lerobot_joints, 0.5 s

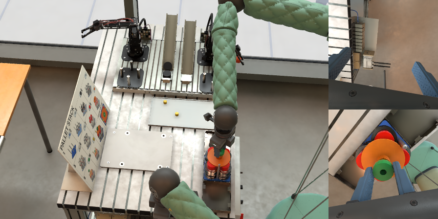R joints 90 19 -109 117 80 -73 -55, 559 94 121, 0 0 -100, -43 -90 0, 35. L joints 66 71 -62 110 84 -97 37, 698 482 276, 0 0 -100, 0 100 0, 110. Torso joints 783. Base. Camera 566 1105 1601, 13 -61 -78, -98 -20 0
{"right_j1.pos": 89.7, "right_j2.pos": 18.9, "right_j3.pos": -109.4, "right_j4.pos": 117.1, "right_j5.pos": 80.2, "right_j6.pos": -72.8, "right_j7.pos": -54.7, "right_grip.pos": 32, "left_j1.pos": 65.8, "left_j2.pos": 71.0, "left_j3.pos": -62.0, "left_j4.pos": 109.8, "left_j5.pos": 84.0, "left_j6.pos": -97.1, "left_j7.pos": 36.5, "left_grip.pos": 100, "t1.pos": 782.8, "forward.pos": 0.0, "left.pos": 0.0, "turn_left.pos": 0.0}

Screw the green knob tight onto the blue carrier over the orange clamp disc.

{"right_j1.pos": 89.1, "right_j2.pos": 19.0, "right_j3.pos": -109.5, "right_j4.pos": 117.0, "right_j5.pos": 79.2, "right_j6.pos": -72.5, "right_j7.pos": -52.4, "right_grip.pos": 23, "left_j1.pos": 65.8, "left_j2.pos": 71.0, "left_j3.pos": -62.0, "left_j4.pos": 109.8, "left_j5.pos": 84.0, "left_j6.pos": -97.1, "left_j7.pos": 36.5, "left_grip.pos": 100, "t1.pos": 782.8, "forward.pos": 0.0, "left.pos": 0.0, "turn_left.pos": 0.0}
